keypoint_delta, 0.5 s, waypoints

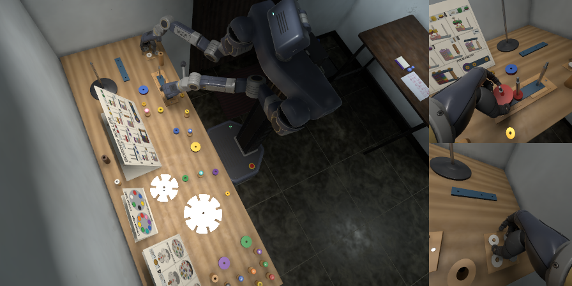R -231 1344 1081, -2 98 -18, -99 0 11, 25, tips 15 19 125, 15 75 125, 6 44 74, -10 40 66, -21 39 60. L -94 1301 799, -13 91 40, 95 0 32, 32, tips 15 -14 124, 15 -78 125, 6 -45 63, -10 -43 56, -22 -42 51. Base. Camera 1393, 12 93 35, 99 -13 0

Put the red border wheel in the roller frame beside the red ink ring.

R500501501495500500504500499t500501500i500500500m500500500r500499500l500500500 L499555500487501496513501505t501491499i502509499r500500500l500500500 B500500500
